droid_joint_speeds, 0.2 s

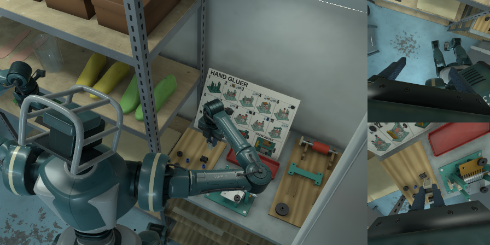R joints 54 77 -52 116 -96 96 -112, 381 -364 176, 0 0 -100, -52 -85 0, 19. L joints 130 60 -75 128 -40 112 -118, 229 221 432, 0 0 -100, -34 -94 0, 110. Torso joints 382. Base. Camera -501 -402 1421, 61 10 -79, 14 -99 -2

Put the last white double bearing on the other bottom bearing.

[-0.07, 0.59, 0.11, 0.15, 0.32, -0.15, -0.47, 0.87, 0.00, 0.00, 0.00, 0.00, 0.00, 0.00, 0.00, 0.00, 0.000, 0.000, 0.000, 0.00]
